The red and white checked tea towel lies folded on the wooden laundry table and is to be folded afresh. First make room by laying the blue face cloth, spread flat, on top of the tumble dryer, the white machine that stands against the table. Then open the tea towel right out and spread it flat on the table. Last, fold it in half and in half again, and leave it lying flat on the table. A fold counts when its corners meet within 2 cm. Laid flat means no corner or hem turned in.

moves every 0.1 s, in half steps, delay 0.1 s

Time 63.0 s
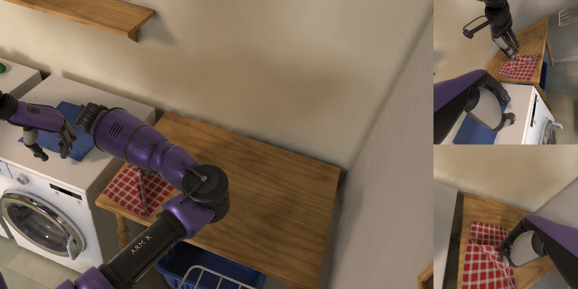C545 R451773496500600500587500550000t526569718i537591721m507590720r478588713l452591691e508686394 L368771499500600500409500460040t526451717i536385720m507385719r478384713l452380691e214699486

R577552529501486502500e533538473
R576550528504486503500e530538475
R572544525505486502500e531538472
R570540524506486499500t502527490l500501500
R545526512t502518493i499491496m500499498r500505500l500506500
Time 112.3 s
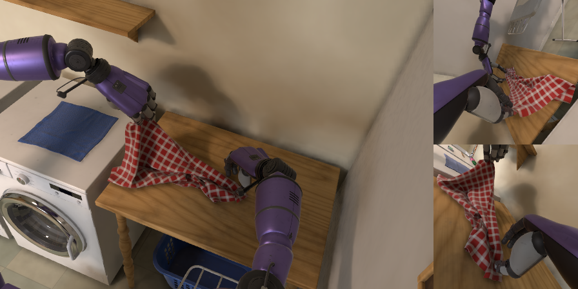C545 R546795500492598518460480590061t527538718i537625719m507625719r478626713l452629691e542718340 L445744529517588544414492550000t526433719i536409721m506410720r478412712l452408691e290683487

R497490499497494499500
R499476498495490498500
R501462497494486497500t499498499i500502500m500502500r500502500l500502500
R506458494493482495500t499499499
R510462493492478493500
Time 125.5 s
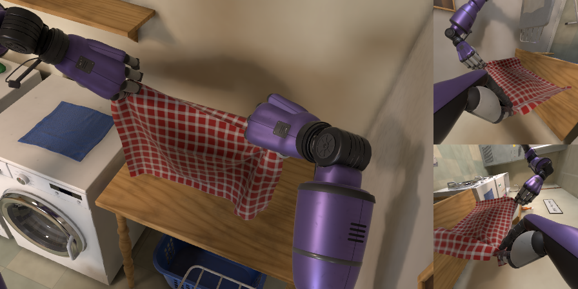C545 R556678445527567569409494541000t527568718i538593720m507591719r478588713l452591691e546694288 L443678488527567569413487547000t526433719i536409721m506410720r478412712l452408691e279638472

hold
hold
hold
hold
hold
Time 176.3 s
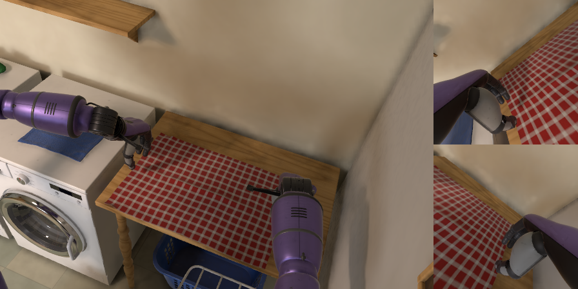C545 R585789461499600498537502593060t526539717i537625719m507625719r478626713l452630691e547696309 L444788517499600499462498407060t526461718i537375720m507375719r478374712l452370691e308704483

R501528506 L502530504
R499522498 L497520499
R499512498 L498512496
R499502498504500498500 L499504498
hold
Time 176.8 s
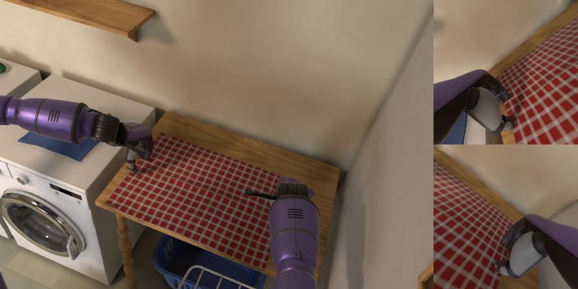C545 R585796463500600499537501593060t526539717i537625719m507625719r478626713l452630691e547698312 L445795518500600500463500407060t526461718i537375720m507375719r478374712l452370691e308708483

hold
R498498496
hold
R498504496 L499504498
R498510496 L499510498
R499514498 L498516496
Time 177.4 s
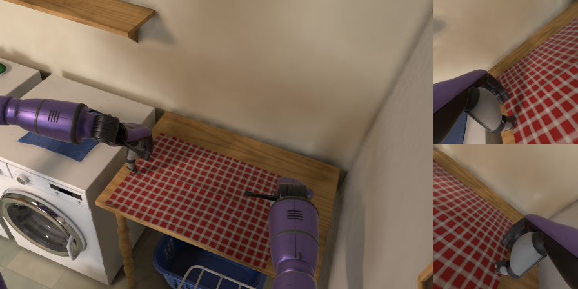C545 R585796463500600500537500593060t526539717i537625719m507625719r478626713l452630691e547698311 L445796518500600500463500407060t526461718i537375720m507375719r478374712l452370691e308709483

R499512498 L498514496
R498508496 Li500499500
hold
hold
Rt500504500i500495500m500495500r500495500l500495500 Lt500495500i500505500m500505500r500504500l500505500
hold
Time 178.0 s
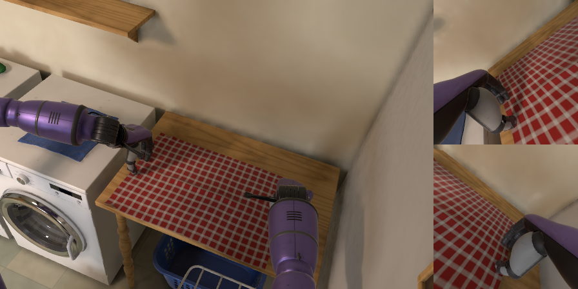C545 R585798463500600500537500593061t526539717i537625719m507625719r478626713l452630691e547699312 L445797518500600500463500407059t526461718i537375719m507375719r478374712l452370691e308710483

Ri500495500m500495500r500495500l500495500 Lt500494500i500505500m500505500r500504500l500505500
Rt500504500i500495500m500495500r500496500l500495500 Lt500495500i500505500m500505500r500504500l500505500
Rt500504500i500495500m500495500r500496500l500495500 Lt500495500i500505500m500505500r500504500l500505500
Rt500504500i500494500m500495500r500496500l500495500 Lt500494500i500505500m500505500r500504500l500505500
Rt500505500i500494500m500495500r500496500l500495500 Lt500494500i500505500m500505500r500504500l500505500
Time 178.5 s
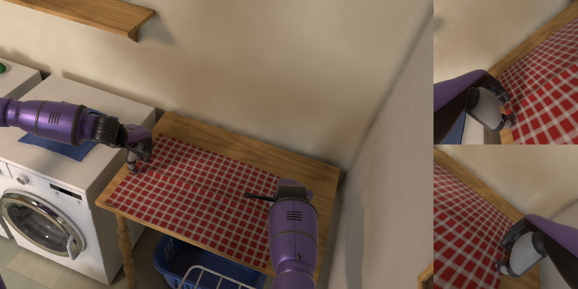C545 R585798463500600500537500593050t526542718i537619720m507617719r478618712l452621691e547699312 L445797518500600500463500407046t526456718i537383720m507383719r478381712l452379691e308710483

Rt500505500i500494500m500495500r500496500l500495500 Lt500494500i500505500m500505500r500504500l500506500
Rt500505500i500493500m500495500r500496500l500495500 Lt500493499i500505500m500505500r500504500l500506500
Rt500506500i500493500m500495500r500496500l500495500 Lt500493499i500506500m500505500r500504500l500506500
Rt500506500i500493500m500495500r500496500l500495500 Lt501493500i500506500m500505500r500504500l500506500
Rt500506500i500492499m500495500r500496500l500495500 Li500506500m500505500r500504500l500506500
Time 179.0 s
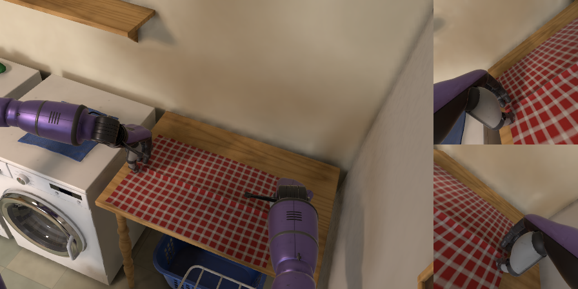C545 R585797463500600500537499593037t526547718i537612720m507609719r478612712l452613691e547699312 L445797518500600500463500407031t526448718i537390720m507391719r478388712l452388691e308710483

Rt501507500i500492499m500495500r500496500l500495500 Lt500495500i500506500m500505500r500504500l500506500
Rt501507500i500493500m500495500r500496500l500495500 Lt500494500i500506500m500505500r500504500l500506500
Rt500507500i500495500m500495500r500496500l500495500 Lt500494500i500506500m500505500r500504500l500506500
Rt500509499i500494500m500495500r500496500l500495500 Lt500493500i500506500m500505500r500504500l500506500
Rt500509499i500493499m500495500r500496500l500495500 Lt500492499i500507499m500505500r500504500l500506500
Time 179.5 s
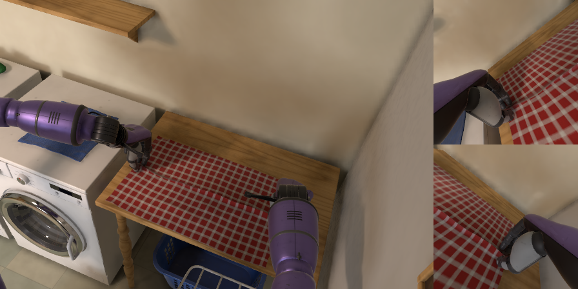C545 R585797463500600499537501593022t526553719i537601720m507601719r478605712l452605691e547698312 L445797518500600499463500407016t526442718i537400720m507399719r478394712l451398691e308710483

Rt500509499i500493500m500494500r500496500l500495500 Lt500492499i500507499m500505500r500504500l500506500
Rt500508500i500494500m500494500r500495500l500495500 L498510501t501492499i500506500m500505500r500504500l501506500
Rt500508500i500494500m500494500r500495500l500495500 Lt501493499i500504500m500505500r500504500
Rt500509499i500494499m500494499r500495500l500495500 Lt500493500i500505500m500505500r500504500
Rt500511498r500495500l500495500 Lt500498500m500506500r500504500
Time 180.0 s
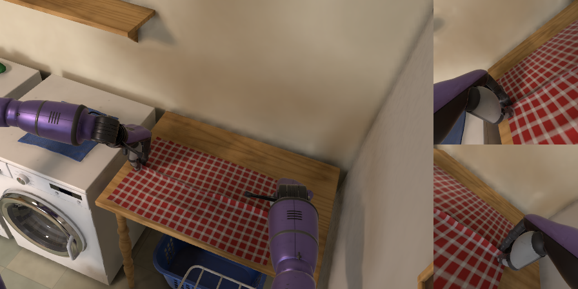C545 R585797463500600499537501593005t526560719i537591720m507592720r478598713l451596691e547698312 L445797518500600499463499407000t526434718i537408720m507407720r478401712l452407692e308710483

Rt501510499m500497500r500495500 Lt501488497i499507498m500503499r500510500
Rt501506498m500500501r500494500 Lt502477492i498513495m500505497
Rt501515496i499493498m500497499r500495500 Lt503469489i498516494m501506496
Rt502524492i499488496m501494497
Rt503531489i498485494m501492496
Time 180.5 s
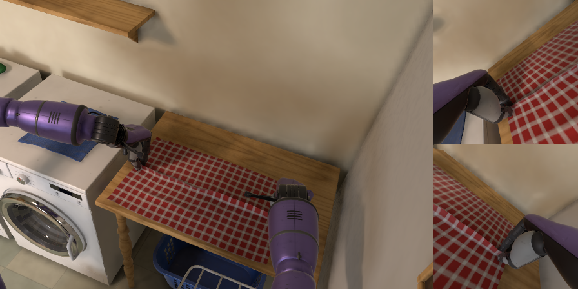C545 R585797463500600499537501593000t526564719i537589720m507589720r478589713l451591691e547698312 L445797518500600499463500407000t526433718i537409720m507413718r478412713l452408691e308710483

hold
hold
Rt503530490
hold
hold
R499494498e498496530 L499494498
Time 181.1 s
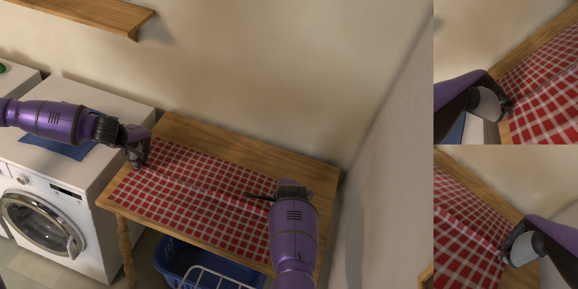C545 R585797463500600500537500593000t526566719i536590720m507588719r478588713l451591691e547699312 L445797518501600500463500407000t526433718i537410720m508413718r478412712l452408691e308710483

R499464498e498490526 L499466498
R499436498e495482525 L499436498
R497420495 L496420497
R498424496 L495426496e515470494
R499434498 L501434497e512472493
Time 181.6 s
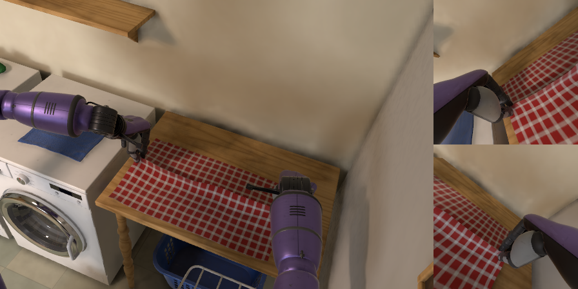C545 R585784463501600501537499593000t526566719i536590720m507588719r478588713l451591691e547695310 L445784518501600500463500407000t526432718i537409721m508412718r478412712l452408691e308704483

R498432501 L502432499e514476492
R496426497 L498426496e516478492
R496440497 L498442496e516484492
R499474498 L498474496e515504494
R500500500 Le512516496
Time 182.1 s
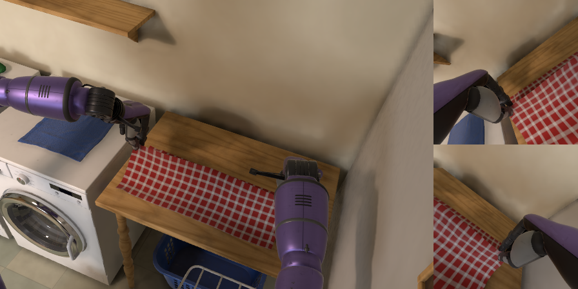C545 R585767463501600501537499593000t526566719i536590720m507588719r478588713l451591691e547690309 L445767518501600500463500407000t526432718i537409721m508412718r478412712l452408691e308694483

L500508500
hold
hold
hold
hold
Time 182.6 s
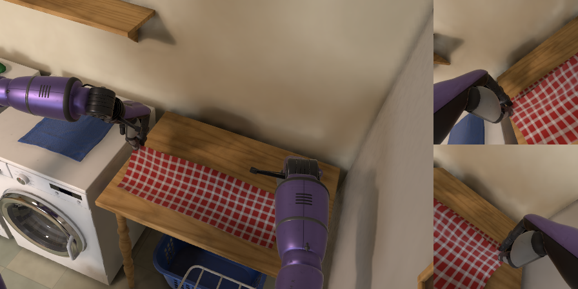C545 R585767463500600500537500593000t526566719i536590720m507588719r478588713l451591691e547690309 L445767518500600500463500407000t526432718i537409721m508412718r478412712l452408691e308694483

hold
hold
hold
hold
hold
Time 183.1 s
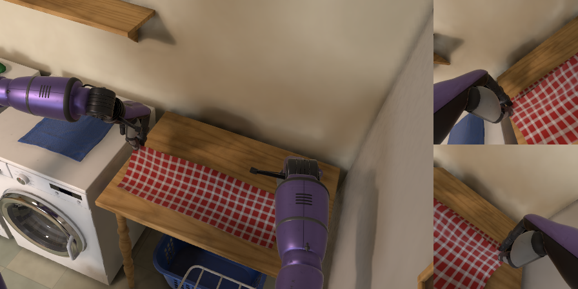C545 R585768463500600500537500593000t526566719i536590720m507588719r478588713l451591691e547690309 L445768518500600500463500407000t526432718i537409721m508412718r478412712l452408691e308694483

hold
hold
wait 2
R497484499 L497484499
R496464502 L495464503500502500500
R495438507500498500500 L492438506500504500500
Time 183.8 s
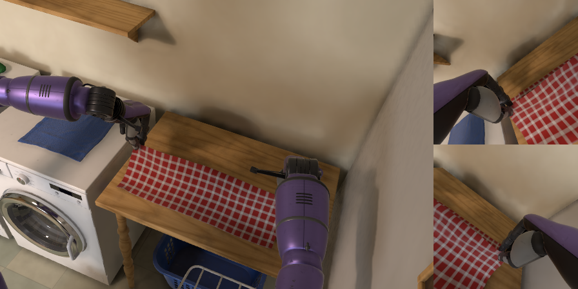C545 R585766463500600500537500593000t526566719i536590720m507588719r478588713l451591691e547690309 L445766519500600500463500407000t526432718i537409721m508412718r478412712l452408691e308693483

R493418513 L490420510500504500500
R493408517500498500500e491466559 L490410515500504500500e503468494
R496408522499496498500e488462567 L491410521502504499500e506466490
R501418536503496496500e487468577 L495416534504504498500e508476494
R505430552505498497500e485476583 L501430549505504497500e515488490
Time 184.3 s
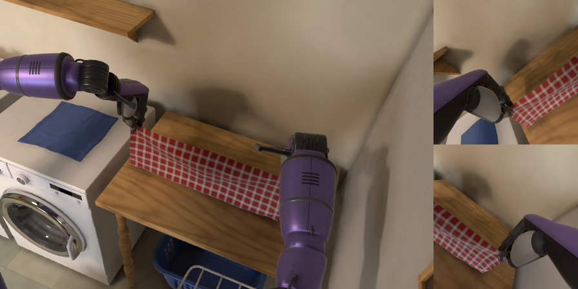C545 R584744469500600501535499594000t526566719i536590720m507588719r478588713l451591691e546683314 L443743524501600501459501409000t526432718i537409721m508412718r478412712l452408691e305683482

R510446565509498495500e484482590 L506448562509504495500e519500492
R512462569511498494500e482488586 L510462565512502493500e515506494
R505486547511500494500 L504486546511502494500
R500508521511500494500 L498508517508502494500
R493534490 L491534487
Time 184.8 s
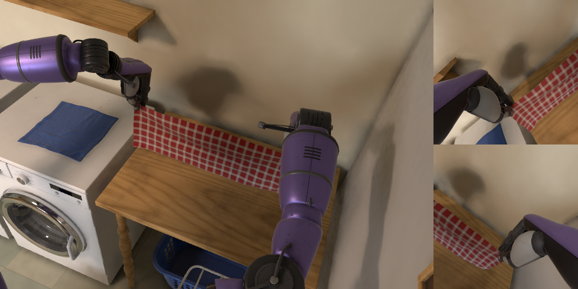C545 R587734485502600507532493594000t526566719i536590720m507588719r478588713l451591691e542678329 L444734539503600506456507411000t526432718i537409721m508412718r478412712l452408691e306678481

R487550466504502498500 L487552466505498497500
R482554449 L481556451500498500500
R477550440499502503500 L480552441495498503500e497530506
R475546432494502506500e505516479 L475548436494498506500e501522506
R474544430490500507500e502510483 L474544430490498507500
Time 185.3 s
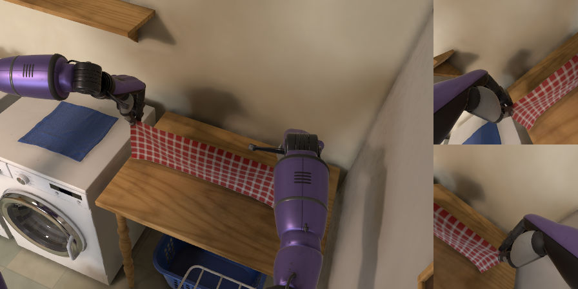C545 R582747474504600508534491594000t526566719i536590720m507588719r478588713l451591691e546685316 L440747529505600508457510410000t526432718i537409721m508412718r478412712l452408691e298685485

R473544428489500506500 L472544431488498507500
R473546428489502506500 L472546431488498507500
R475548432489502506500 L475550432490498507500
R475554436489500506500 L477554435490500507500e512530501
R477562440490498507500 L477560440490500507500
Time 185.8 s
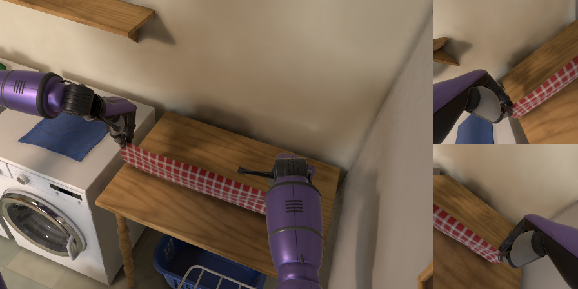C545 R575760456503600503536497593000t526566719i536590720m507588719r478588713l451591691e547691300 L433760510503600502459503409000t526432718i537409721m508412718r478412712l452408691e294690487

R480564441492498506500 L477564444492500506500
R481566442493500504500 L477568444
R479566443493500504500 L479566443494502506500
R479564443 L479564443e507542501
R480562445496498505500e500510491 L480562445493500504500e503538501
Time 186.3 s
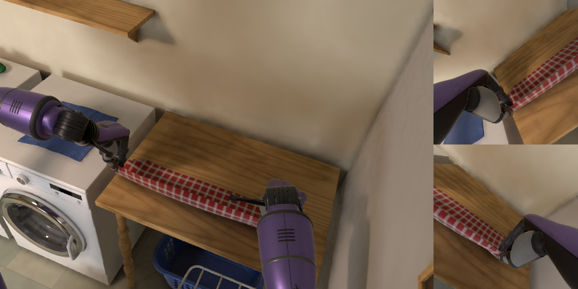C545 R570778440501600498536502593000t526566719i536590720m507588719r478588713l451591691e546698287 L427778495500600499459499409000t526432718i537409721m508412718r478412712l452408691e292698489

R480560445496498505500 L479560448e504540500
R480552449496500505500 L481554451496500505500e508538498
R482546453 L483544455e508536498
R485534463 L486534460e502528499
R489520472 L488522473
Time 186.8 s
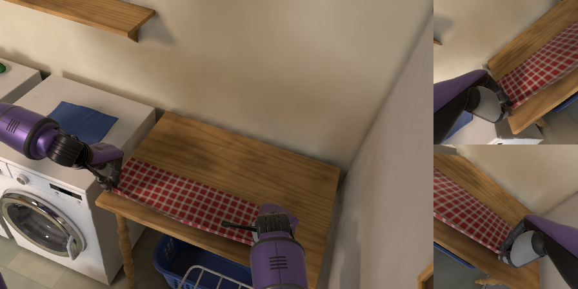C545 R565793427499600496536504593000t526566719i536590720m507588719r478588713l451591691e544703275 L422793482499600496460496409000t526432718i537409721m508412718r478412712l452408691e292706489

R493510483 L492510481
R495504491
L498502496
hold
hold
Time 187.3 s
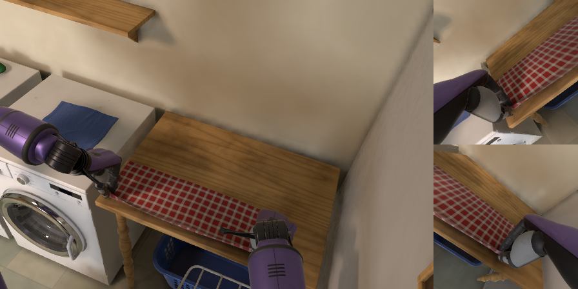C545 R563796424498600496536505593000t526566719i536590720m507588719r478588713l451591691e543705272 L421795479498600496459495409000t526432718i537409721m508412718r478412712l452408691e292707489

hold
Rt503528490i499484494m500494497 Lt503472490m500505498
Rt502519493i500492496m500501498r500506501l500506501 Lt502482493i499508496m500499499r500494501l499495500
Rt501501497i501511501m500513500r500515501l501510500 Lt501500497i500494499m500487500r499484501l498487500
Rt500489499i500518499m500519501r501513500l500520500 Lt501513499i500484500m500487499r501487500l499482500
Rt500484501i500517500m500516500r500516499l500513499 Lt501517501i500482500m500484501r500484500l501489499
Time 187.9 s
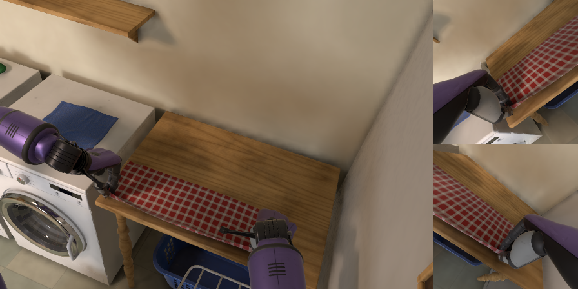C545 R563795424498600495536505593000t526569717i537593720m507592718r478595713l452597691e543705272 L421795479498600495459495409000t525431717i537407720m507408718r478405713l451402691e292707489

Ri500511499m500511500l500511500 Li500486500m500488502l501490500
Rt500495501i500503500m500505500 Lt500504500i500495499m500492501
Rt500499500m500502501
L501496497i500501500
R500488496t500501500 L498488496
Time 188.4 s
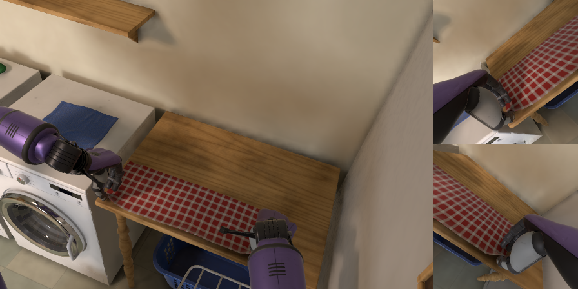C545 R563795424498600495536505593031t526553718i537610720m507610719r478611712l452614691e543705272 L421795479498600495459495409030t527446717i537389719m507390719r478389713l452386691e292707489

R502476495 L496476497
R502456495500498500500 L495458498500502500500t500500501
R502442499500496500500t500497500i500504500m500503500r500504500l500504500 L495444498500504500500t500505501i500495500m500495500r500495500l500495500
R507438510500492500500t500488500i500512500m500512500r500512500l500512500 L497438506502508499500t500514500i500486500m500487500r500487500l500487500e482474505
R514440522502486499500t500480500i500519500m500516500r500519500l500518500 L500440516502516499500t500521500i500480500m500483500r500481500l501482500e476472506
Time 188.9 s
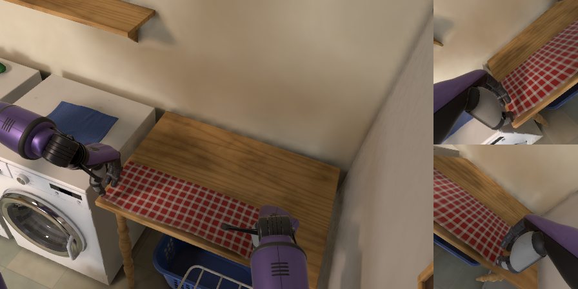C545 R564787424498600496535505594032t526553718i537611720m507611720r478612712l452615691e543704271 L420787479498600496458495409032t526447718i537389719m507388719r478388713l452384691e291704489

R520444537502478499500t500479500i500520500m500517500r500520500l500520500 L504446525502522499500t500519500i500481500m500482500r500481500l500481500
R523448547503474501500m500513500 L508450532502526499500m500488500
R523450547504476500500 L507452535503528496500
R520458542505480497500 L507456530502524495500
R513466529505486497500 L502466521502516495500
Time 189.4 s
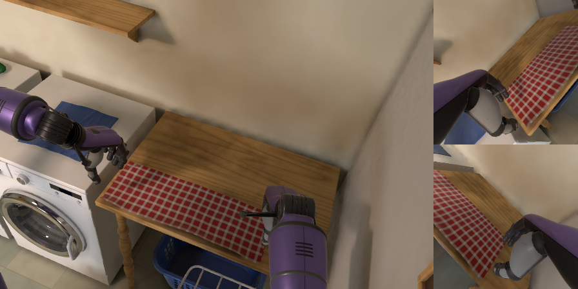C545 R569773434499600497514503599079t526529718i537635720m507634720r478636712l452639691e545700281 L422773486498600499439498421079t526471718i537365720m507365719r478364713l452361692e283696491

R509478518505492497500 L502478512503510496500
R506490506 L500490504
L499496498501500497500
R499498498502500499500
hold
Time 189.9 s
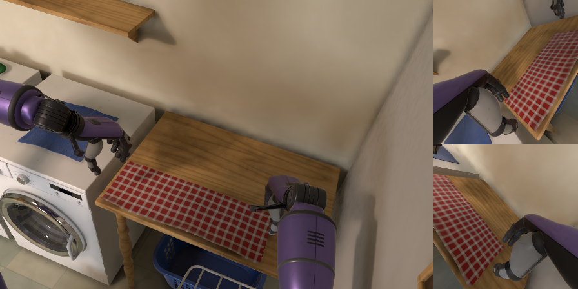C545 R572768439500600500505500600080t526528718i537635720m507635720r478636712l452639691e546698286 L423768490500600500432500427080t526471718i537365720m507365719r478364713l452360692e279695491

hold
L501500497
hold
hold
L498500496
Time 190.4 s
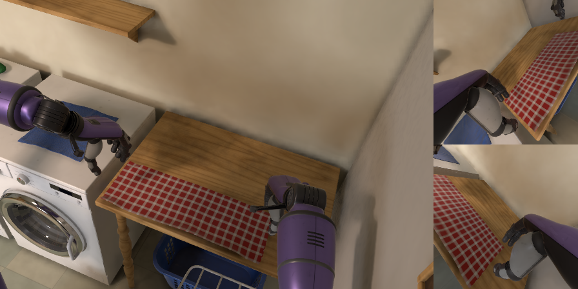C545 R572768440500600500505500600080t526528718i537635720m507635720r478636712l452639691e546698286 L423768490500600500432500427080t526471718i537365720m507365719r478364713l452360692e279695491

hold
hold
hold
R490500507500496500500e504484541 L510498493500506500500e512506498
R478502518500492500500 L522500486500512500500
R464502535500484500500 L537504476500518500500
